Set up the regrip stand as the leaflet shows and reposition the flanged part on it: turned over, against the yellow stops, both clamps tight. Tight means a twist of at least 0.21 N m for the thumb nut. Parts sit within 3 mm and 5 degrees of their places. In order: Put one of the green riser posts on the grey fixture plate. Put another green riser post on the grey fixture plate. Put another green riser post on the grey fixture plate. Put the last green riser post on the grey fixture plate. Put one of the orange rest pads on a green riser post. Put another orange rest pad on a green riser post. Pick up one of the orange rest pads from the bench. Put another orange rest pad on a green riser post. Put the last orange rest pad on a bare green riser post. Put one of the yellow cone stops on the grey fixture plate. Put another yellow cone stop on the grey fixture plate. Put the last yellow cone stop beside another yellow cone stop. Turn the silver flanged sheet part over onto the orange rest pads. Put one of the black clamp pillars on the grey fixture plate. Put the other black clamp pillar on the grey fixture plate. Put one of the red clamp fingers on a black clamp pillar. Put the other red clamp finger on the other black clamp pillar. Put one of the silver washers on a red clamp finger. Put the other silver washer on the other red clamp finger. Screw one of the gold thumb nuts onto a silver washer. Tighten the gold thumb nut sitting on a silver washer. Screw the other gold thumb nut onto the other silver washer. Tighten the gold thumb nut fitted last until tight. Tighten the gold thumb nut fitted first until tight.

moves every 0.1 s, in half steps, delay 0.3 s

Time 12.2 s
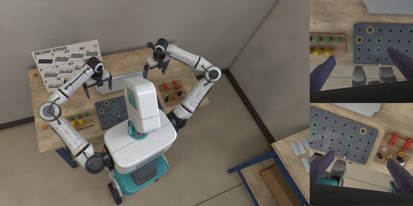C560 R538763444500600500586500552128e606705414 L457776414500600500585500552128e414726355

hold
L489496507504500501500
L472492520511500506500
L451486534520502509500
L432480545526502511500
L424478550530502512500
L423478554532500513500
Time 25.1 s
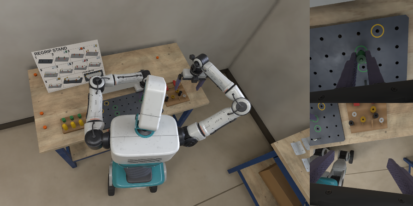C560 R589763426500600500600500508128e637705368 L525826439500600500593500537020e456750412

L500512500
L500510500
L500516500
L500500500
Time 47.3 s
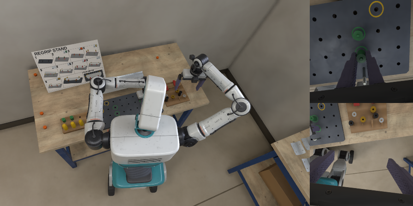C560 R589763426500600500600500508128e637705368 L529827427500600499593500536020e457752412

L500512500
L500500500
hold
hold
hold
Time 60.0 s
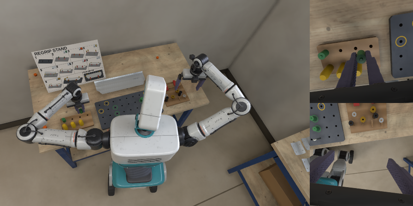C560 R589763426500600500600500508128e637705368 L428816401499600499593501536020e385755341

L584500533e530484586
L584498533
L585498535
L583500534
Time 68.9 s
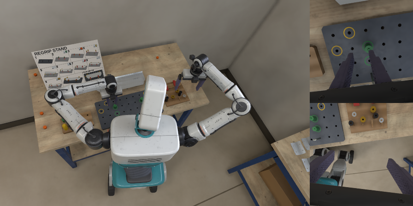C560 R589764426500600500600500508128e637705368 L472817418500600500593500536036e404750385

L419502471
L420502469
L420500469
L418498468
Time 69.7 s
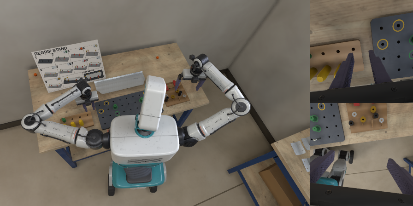C560 R589763426500600500600500508128e637705368 L439816405501600500593499536036e387754349

L420498469
L420500469
L422502469
L427508471
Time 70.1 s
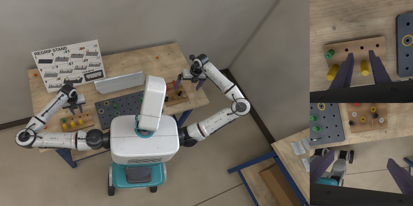C560 R589764426500600500600500508128e637705368 L419816397501600500593500536036e385756331

L448526478
L472544489
L491544497
L496534499
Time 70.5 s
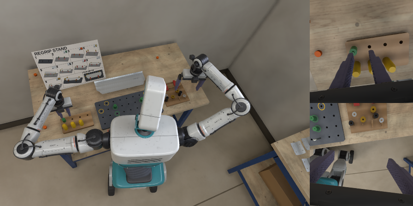C560 R589764426500600500600500508128e637705368 L403817392501600500593499536036e387758318

L500526500
L500524500
L500522500
L500518500
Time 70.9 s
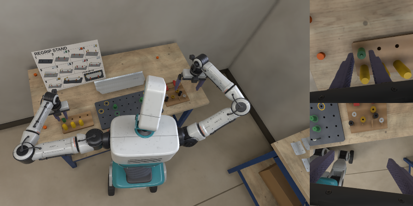C560 R589764426500600500600500508128e637705368 L398826389500600499593500536036e388757315

L500512500
L500506500
L500504500
hold
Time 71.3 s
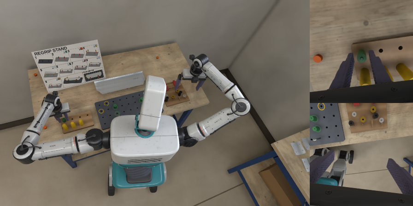C560 R589764426500600500600500508128e637705368 L398830389500600500593500536036e388757316

hold
hold
L500498500500500500464
hold
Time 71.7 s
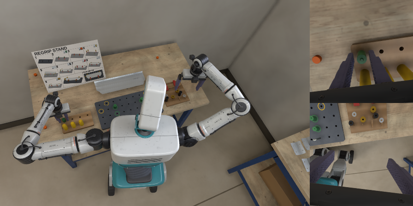C560 R589764426500600500600500508128e636705368 L398831389500600500593500536036e388757316

hold
hold
hold
hold
hold
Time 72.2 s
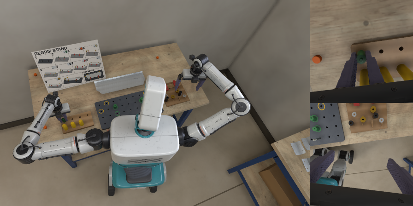C560 R589764426500600500600500508128e636705368 L398831389500600500593500536021e388757316

hold
L500494500
Re502500501 L500486500e500508500
L502470501
L502454501
L506440500
L516434501
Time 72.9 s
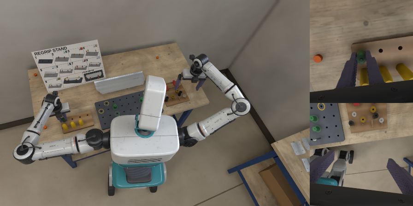C560 R589763426500600500600500508128e637705368 L398829389500600500593500536020e388758315

L535450510
L556472517
L573488522
L583498522
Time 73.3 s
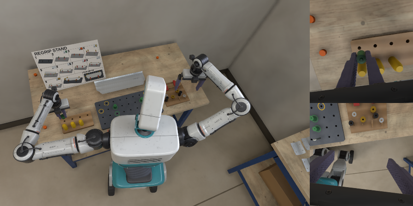C560 R589764426500600500600500508128e637705368 L400816390500600500593500536020e388758316

L587500523
L589498524
L590498522
L590500520e503486577
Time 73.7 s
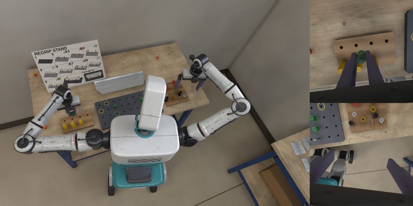C560 R589764426500600500600500508128e637705368 L417814394499600499593501536020e386756326

L588502521
L583502522e515484585
L584500520
L586496521
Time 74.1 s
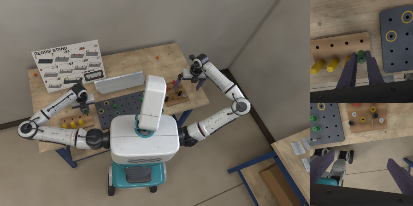C560 R589763426500600500600500508128e637705368 L436814399499600500593501536020e386754342

L586498521
L586500521e542484588
L586500521
L585500522
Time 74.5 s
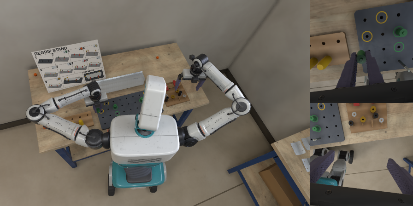C560 R589763426500600500600500508128e637705368 L455814403499600499593501536020e390751362

L582506521
L573514516
L547530510
L521546505
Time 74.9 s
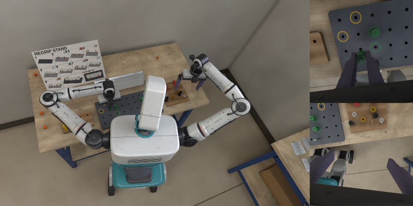C560 R589763426500600500600500508128e637705368 L474814408499600499593501536020e402748382

L506548502
L500536500
L500524500
L500516500e500500500
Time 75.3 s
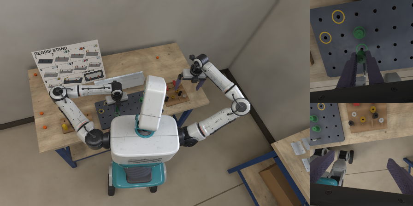C560 R589764426500600500600500508128e637705368 L482821409500600499593501536020e410751392

L502510501
hold
L500502500
hold
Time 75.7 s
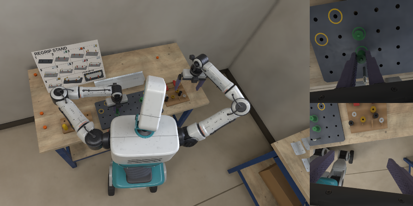C560 R589764426500600500600500508128e637706368 L483827410500600500593500536020e410753392

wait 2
L499502497
L498504499
L500504500
hold
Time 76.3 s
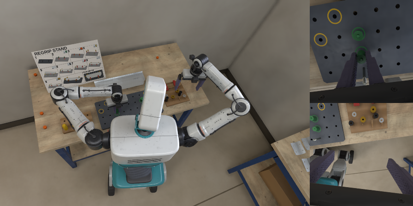C560 R589764426500600500600500508128e637706368 L483827410500600500593500536020e410753392

L502502501
hold
L500500500
hold
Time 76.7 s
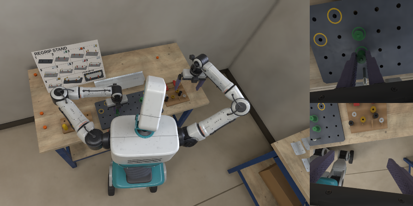C560 R589764426500600500600500508128e637706368 L483828409500600500593500536020e410754392

hold
L500502500
L500506500
L500506500
L500506500
L500506500
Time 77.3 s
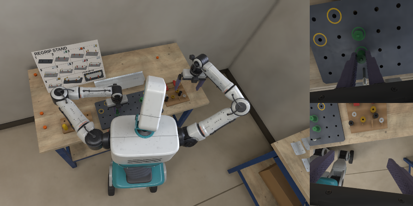C560 R589764426500600500600500508128e637706368 L483828409500600500593500536020e410754392

L500506500
L500506500
L500508500
L500508500
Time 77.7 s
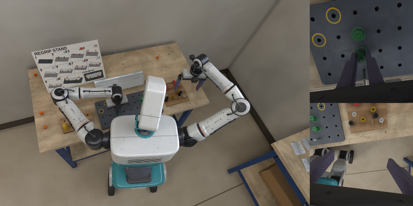C560 R589764426500600500600500508128e637706368 L483829409500600500593500536020e410755392

L500506500
L500506500
L500506500
L500508500
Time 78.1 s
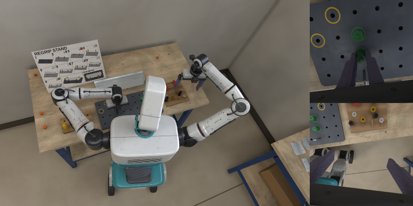C560 R589764426500600500600500508128e637706368 L483831409500600500593500536020e410756392

hold
L500506500
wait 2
L501506498
hold
L498506499
hold
L497506501
hold
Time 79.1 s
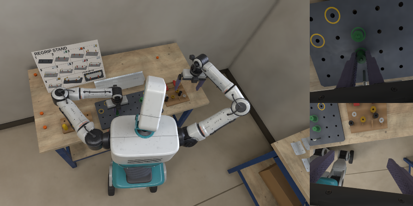C560 R589764426500600500600500508128e637706368 L483831409500600500593500536020e410756392

L499506502
L501506504
L501506503
hold
L504506501
hold
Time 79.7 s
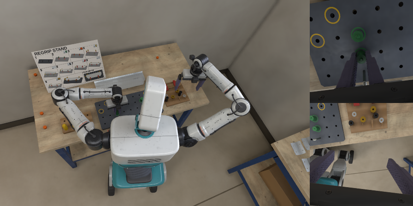C560 R589763426500600500600500508128e637706368 L483831409500600499593500536020e410756392

L503504499
L503506497
hold
L501506496
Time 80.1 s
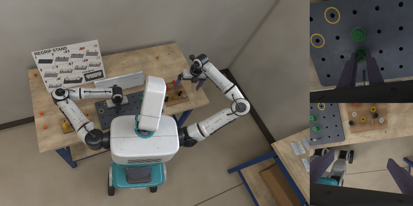C560 R589763426500600500600500508128e636706368 L483831409499600500593501536020e411756393

L500506494
hold
L497506495
L495506496
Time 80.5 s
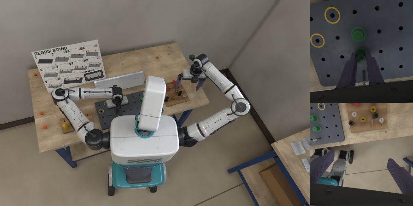C560 R589763426500600500600500508128e637706368 L483831409500600500593500536020e411756392

hold
L493506496
L492506499
L494508500
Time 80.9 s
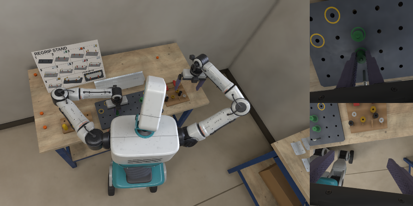C560 R589764426500600500600500508128e637706368 L483831409500600500593500536020e410756392

L493508502
L491508503
L492506506
L494506506
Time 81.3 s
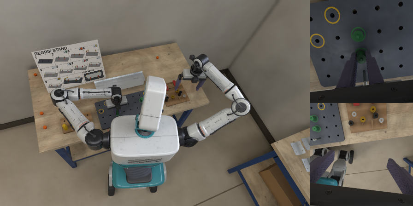C560 R589764426500600500600500508128e637706368 L483831409501600500593499536020e410756391

L496506507
L495508509
L497506509
L499506510
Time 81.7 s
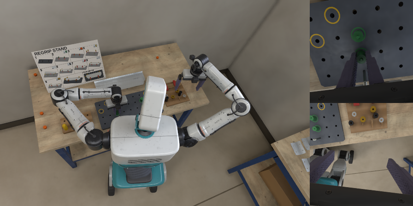C560 R589763425500600500600500508128e637706368 L483831409501600499593499536020e410756392

L501506509
L503506509
hold
L506504508
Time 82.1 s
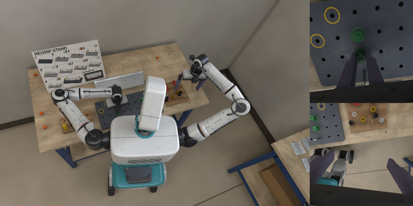C560 R589763425500600500600500508128e637706368 L483831409500600498593500536020e410756392

L506504506
L507504504
L508504503
L508504501
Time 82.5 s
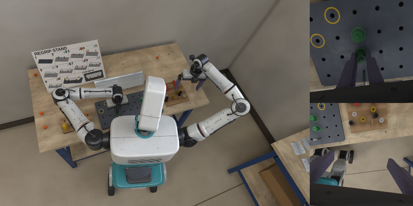C560 R589763425500600500600500508128e636706368 L483831409499600498593501536020e411756393

L509504499
L508504496
L506506496
L506504494
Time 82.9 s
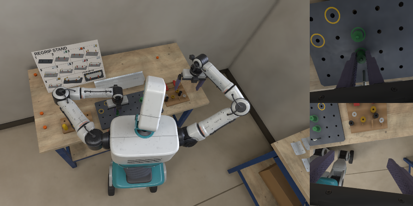C560 R589763426500600500600500508128e636706368 L483831409498600499593502536020e411756393

L505506491
L503506491
L501506492
L499506489
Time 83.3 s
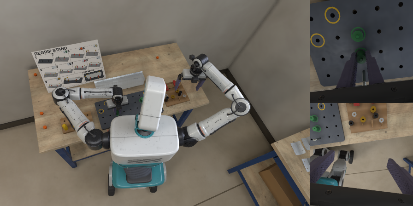C560 R589763426500600500600500508128e637706368 L483831409499600500593501536020e411756393

L498506489
L495506490
L494508492
L492508491
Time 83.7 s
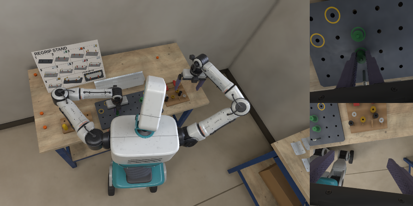C560 R589764426500600500600500508128e637706368 L483831409500600501593500536020e410756392

L490508492
L489508494
L489508496
L488508498
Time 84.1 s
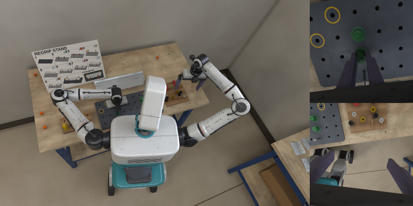C560 R589764426500600500600500508128e637706368 L483831409501600501593499536020e409756391

L487508500
L487508502
L489508502
L491508503
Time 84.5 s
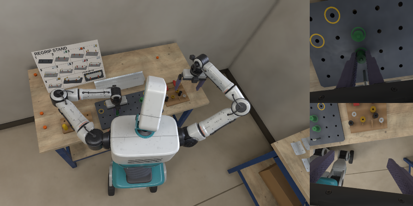C560 R590764426500600500600500508128e637706368 L483831409502600500593498536020e409757391

L495508503501498504500
L497508503
L499506502
L500506500
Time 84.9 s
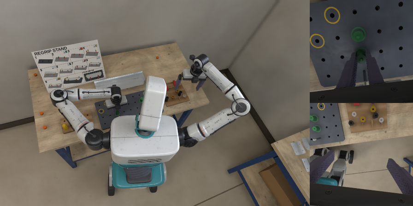C560 R589764426500600500600500508128e637706368 L483831409502600499593499536020e409757391

hold
L501506498
hold
L502506501
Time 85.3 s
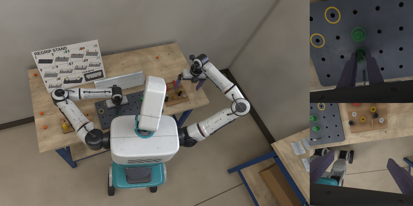C560 R589764426500600500600500508128e636706368 L483831409500600500593500537020e410756392

L504506501
hold
L506506500
L508506501
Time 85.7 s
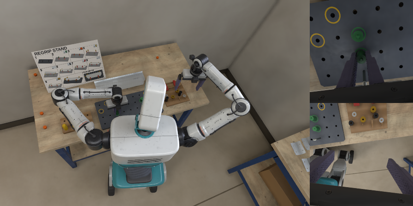C560 R589763426500600500600500508128e636706368 L483831409500600500593500537020e410756392

hold
L511504499
L513504498
L515504499
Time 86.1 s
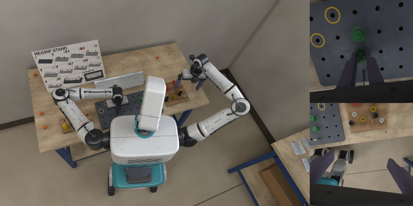C560 R589763426500600500600500508128e636706368 L483831409499600500593501537020e411756393

L511506498499500497500
L505506497499500497500
L502500501500500500500
hold
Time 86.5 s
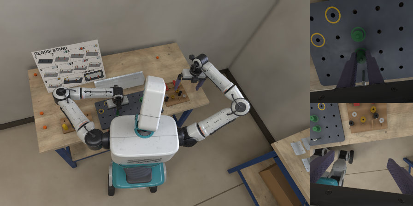C560 R589763426500600500600500508128e636706368 L483831409498600500593502537020e412756394

hold
hold
hold
L502500501501500498516
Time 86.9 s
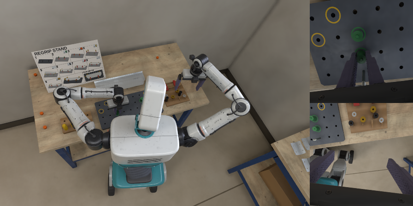C560 R589764426500600500600500508128e637706368 L483831409496600500593503537020e412756394

hold
hold
hold
hold
hold
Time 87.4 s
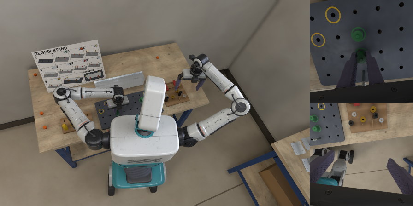C560 R589763426500600500600500508128e637706368 L483831409497600500593503537022e412756394

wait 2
L500480500
L498458499
L496438499
L487430496
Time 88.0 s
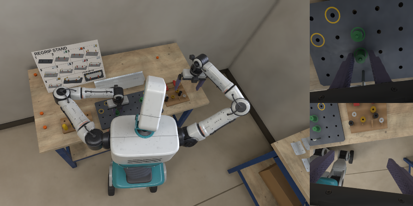C560 R589763426500600500600500508128e637706368 L483831409497600500593502537036e412756394

L467442491
L446462484
L427482478
L417494476
